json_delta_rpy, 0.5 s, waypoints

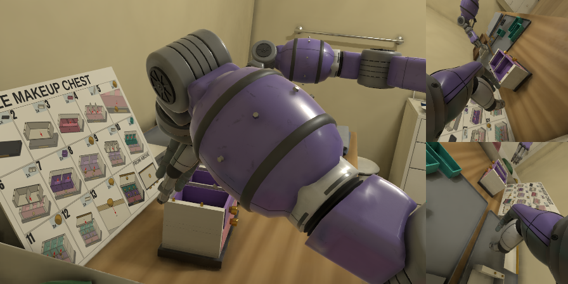R 665 -303 107, 33 -2 -94, 11 99 2, 16, tips 15 25 124, 15 70 125, 6 43 74, -10 40 65. L 613 209 167, 34 -1 -94, 0 100 -1, 30, tips 15 -24 125, 21 -69 125, 4 -69 125, -13 -70 122. Base. Camera 419 728 426, 24 -92 -32, -95 -28 9

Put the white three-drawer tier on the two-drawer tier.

{"right": {"position": {"x": 5.1, "y": -12.5, "z": -1.5}, "rotation": {"roll": -2.0, "pitch": -3.9, "yaw": 5.5}, "grip": 0.16, "thumb": {"thumb_x": -0.5, "thumb_y": -0.3, "thumb_z": 0.1}, "index": {"index_x": -0.1, "index_y": -0.9, "index_z": -0.1}, "middle": {"middle_x": -0.1, "middle_y": 0.3, "middle_z": 0.5}, "ring": {"ring_x": 0.0, "ring_y": 0.3, "ring_z": -0.4}}, "left": {"position": {"x": -0.1, "y": 0.2, "z": -0.3}, "grip": 0.32, "thumb": {"thumb_x": -0.3, "thumb_y": -0.2, "thumb_z": 0.1}, "index": {"index_x": 0.0, "index_y": -0.1, "index_z": 0.0}, "middle": {"middle_x": 0.0, "middle_y": -0.1, "middle_z": 0.0}, "ring": {"ring_x": 0.0, "ring_y": -0.1, "ring_z": 0.0}}, "base": {"forward": -0.1, "left": 0.0, "turn_left": 0.0}}
